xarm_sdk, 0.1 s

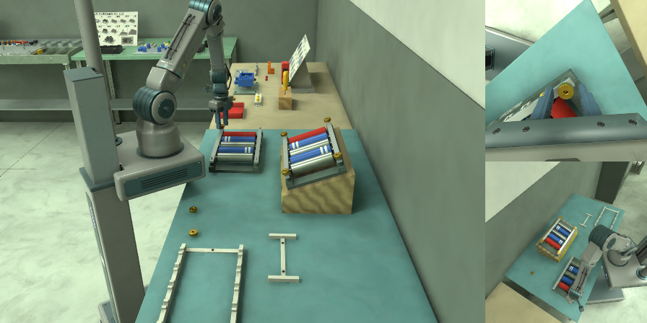R 435 256 920, 0 0 -100, 91 41 0, 40. Base. Camera -360 -1313 1637, 44 77 -46, 86 -51 -3
arm.set_servo_cartesian([435.4, 256.4, 920.1, 179.9, 0.0, 114.0])
arm.set_gripper_position(308)
base.move(0.0, 0.0, 0.0)

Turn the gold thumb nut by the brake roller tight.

arm.set_servo_cartesian([435.5, 256.6, 919.0, 179.9, 0.0, 144.0])
base.move(-0.1, 0.0, 0.0)
